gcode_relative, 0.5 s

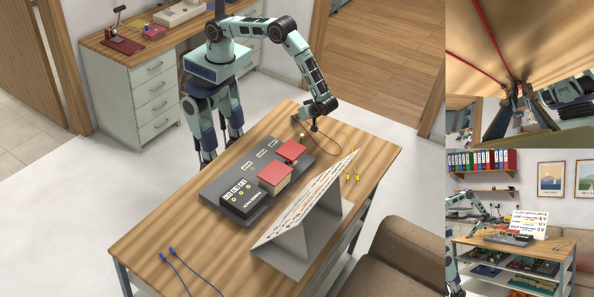R 451 40 23, -62 33 -71, -47 -88 0, 11. Base. Camera 1137 -1396 1201, -46 59 -66, 79 62 1

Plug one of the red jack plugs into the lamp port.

G91 G1 X-5.2 Y1.5 Z30.1 A-1.5 B-3.0 C0.0 S0.5
